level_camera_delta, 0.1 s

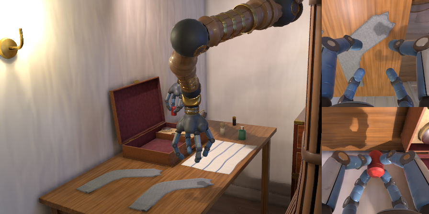R 57 565 2169, -28 94 17, -94 -23 -25, 31, tips 0 -26 178, 27 -1 179, 1 25 178, -25 0 178. L 108 556 1358, 0 100 0, 98 0 21, 80, tips 0 50 179, 49 0 179, 0 -49 179, -49 0 179. Base. Camera 1484, -1 25 97, 100 5 0

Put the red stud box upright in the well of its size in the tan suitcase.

R514490457500500499485t500509495i485500493m500486493r514500493 L500500500500500500499t500500500i500500500m500500500r500500500 B500500500
